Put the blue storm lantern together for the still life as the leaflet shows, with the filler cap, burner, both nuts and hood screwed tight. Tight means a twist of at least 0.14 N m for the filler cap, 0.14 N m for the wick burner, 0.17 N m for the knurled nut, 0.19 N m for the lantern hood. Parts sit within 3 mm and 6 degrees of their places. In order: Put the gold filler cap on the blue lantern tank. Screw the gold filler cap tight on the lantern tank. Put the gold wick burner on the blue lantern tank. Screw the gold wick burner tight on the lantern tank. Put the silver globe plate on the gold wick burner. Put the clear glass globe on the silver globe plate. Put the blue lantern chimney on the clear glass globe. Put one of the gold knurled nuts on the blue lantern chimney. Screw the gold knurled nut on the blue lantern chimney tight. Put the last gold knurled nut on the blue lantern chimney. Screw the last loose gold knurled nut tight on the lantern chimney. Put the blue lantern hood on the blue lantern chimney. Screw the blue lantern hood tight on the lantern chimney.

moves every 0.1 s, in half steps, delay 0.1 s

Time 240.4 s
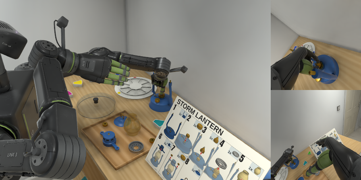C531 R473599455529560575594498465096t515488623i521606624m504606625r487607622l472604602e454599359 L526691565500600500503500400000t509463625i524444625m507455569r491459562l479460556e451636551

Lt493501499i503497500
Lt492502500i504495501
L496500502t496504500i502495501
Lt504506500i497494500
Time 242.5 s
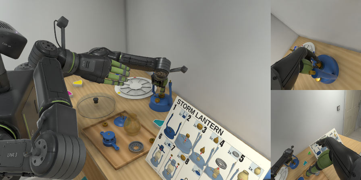C531 R473599455529560575594498465096t515488623i521606624m504606625r487607622l472604602e454599359 L526691565500600500503500400000t507462625i525445626m507455569r491459562l479460556e451636551

Lt494503499i504496500
L497500500t500505499i499494500
Lt507507500i492493500
Lt513507500i488494500
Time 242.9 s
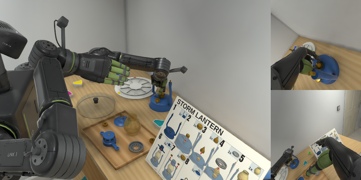C531 R473599455529560575594498465096t515488623i521606624m504606625r487607622l472604602e454599359 L526691565500600500503500400004t503466624i527439625m507455569r491459562l479460556e450637551

Lt512503500i490497500
Lt508497499i495503499
Lt503490498i500511498
Lt501485497i502515497
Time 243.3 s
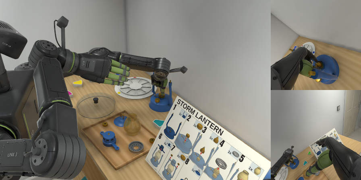C531 R473599455529560575594498465096t515488623i521606624m504606625r487607622l472604602e454599359 L526691565500600500503500400007t516468624i516437625m507455569r491459562l479460556e450637551

Lt497487497i502514497
hold
Li502513496
Lt497487496i503514495
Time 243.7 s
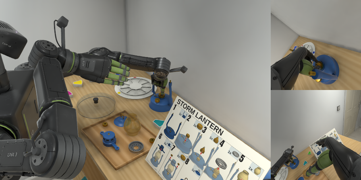C531 R473599455529560575594498465096t515488623i521606624m504606625r487607622l472604602e454599359 L526691565500600500503500400003t515465624i516439626m507455569r491459562l479460556e450636551

Li504514495
Lt497486496
Lt498485497i502514496
Lt499485497i501514496
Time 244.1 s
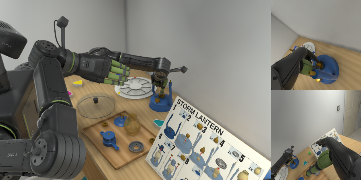C531 R473599455529560575594498465096t515488623i521606624m504606625r487607622l472604602e454599359 L526691565500600500503500400001t511464624i521441626m507455569r491459562l479460556e451636551

Lt500485497
Lt495498500i504501500
Lt493501500i505498500
Lt493503499i505497500
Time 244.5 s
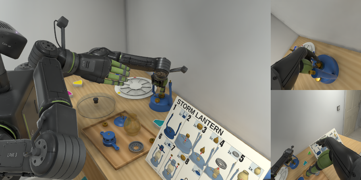C531 R473599455529560575594498465096t515488623i521606624m504606625r487607622l472604602e454599359 L526691565500600500503500400000t506462625i525444626m507455569r491459562l479460556e451636551

Lt498504499i501495500
Lt505507500i495494500
Lt512507500i489493500
Lt513505500i488495500
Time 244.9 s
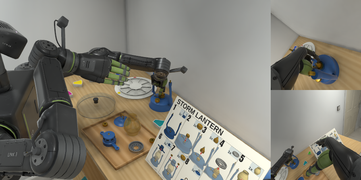C531 R473599455529560575594498465096t515488623i521606624m504606625r487607622l472604602e454599359 L526692565500600500503500400006t505468624i525437626m507455569r491459562l479460556e450637551

Lt509500500i492501500
Lt504492499i498508499
Lt502486497i502515497
Lt501485496i502515496
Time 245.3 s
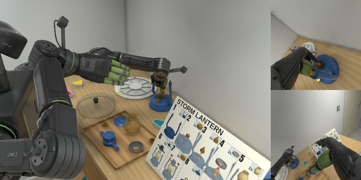C531 R473599455529560575594498465096t515488623i521606624m504606625r487607622l472604602e454599359 L526691565500600500503500400005t516467624i515438626m507455569r491459562l479460556e450637551

Lt498488497i502514496
hold
Lt497487496i503514495
Li504514495
Lt497486496i504514495
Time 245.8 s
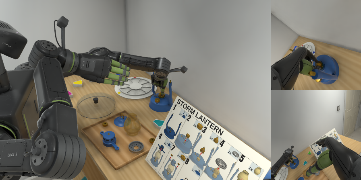C531 R473599455529560575594498465096t515488623i521606624m504606625r487607622l472604602e454599359 L526691565500600500503500400003t514465624i517440626m507455569r491459562l479460556e450636551

Lt498485496i504514495
Li502514496
Lt500485497i501514496
Lt501485497i499514496
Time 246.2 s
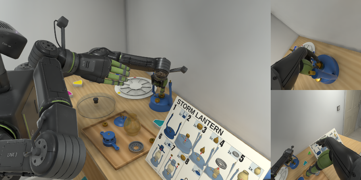C531 R473599455529560575594498465096t515488623i521606624m504606625r487607622l472604602e454599359 L526691565500600500503500400000t509463624i523443626m507455569r491459562l479460556e451636551

Lt494500500i504499500
Lt493502499i505496500
Lt494504499i503494500
Lt502506500i498493501
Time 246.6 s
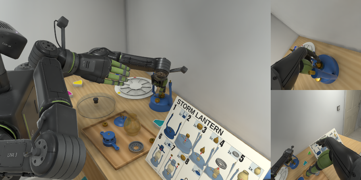C531 R473599455529560575594498465096t515488623i521606624m504606625r487607622l472604602e454599359 L526691565500600500503500400000t502464624i528442625m507455569r491459562l479460556e450637551

Lt509507500i491493500
Lt513506500i488494500
Lt511502500i491498500
Lt506496499i496505499
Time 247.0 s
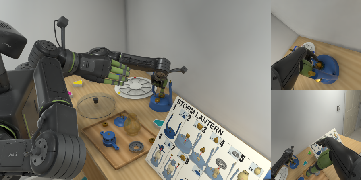C531 R473599455529560575594498465096t515488623i521606624m504606625r487607622l472604602e454599359 L526691565500600500503500400010t513470624i518435625m507455569r491459562l479460556e450637551

Lt502488498i500512498
Lt501485497i502515497
Lt497488497i502514496
hold
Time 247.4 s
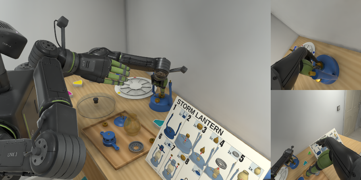C531 R473599455529560575594498465096t515488623i521606624m504606625r487607622l472604602e454599359 L526691565500600500503500400003t516465624i516439626m507455569r491459562l479460556e450637551

Lt497488496
Lt497487496i503513495
Li504514496
Lt497486497i505514496
Lt496485497
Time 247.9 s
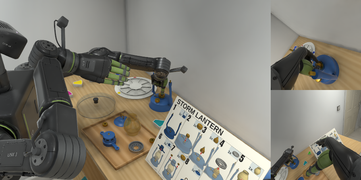C531 R473599455529560575594498465096t515488623i521606624m504606625r487607622l472604602e454599359 L526691565500600500503500400002t515464624i519441626m507455569r491459562l479460556e450636551

Lt497485497i501514496
hold
Lt499492498i500507498
Lt494498499i502500499
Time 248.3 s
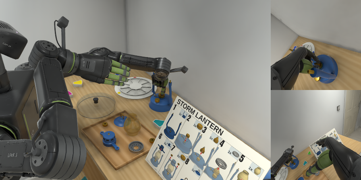C531 R473599454529560575594498465096t515488623i521606624m504606625r487607622l472604602e454599359 L527691564500600500503500400000t511460625i523448625m507455569r491459562l479460556e451636550

Lt490504499i506492501
Lt490505500i505491502
Lt497506500i501491502
Lt506507500i494493500
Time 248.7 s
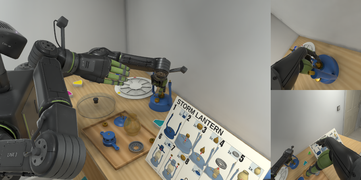C531 R473599455529560575594498465096t515488623i521606624m504606625r487607622l472604602e454599359 L526691565500600500503500400001t502464624i528441626m507455569r491459562l479460556e450637551

Lt511506500i489494500
Lt501500500i499500500
Lt500500501i499500500m500500501
Lt505502500i496499500m500501505r499500502l500500502
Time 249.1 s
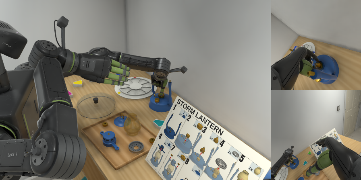C531 R473599455529560575594498465096t515488623i521606624m504606625r487607622l472604602e454599359 L526691565500600500503500400008t509469625i522436626m507455569r491459562l479460556e450637551

hold
Lt505503499
Lt501506500i497495500r500500502l500500501
Lt500511500i498490500
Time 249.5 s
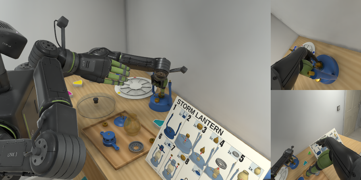C531 R473599455529560575594498465096t515488623i521606624m504606625r487607622l472604602e454599359 L526691565500600500503500400013t515473624i516433626m507456574r490459564l478460558e450637551

Ll500501501
Lr500501501
hold
Ll501500501
hold
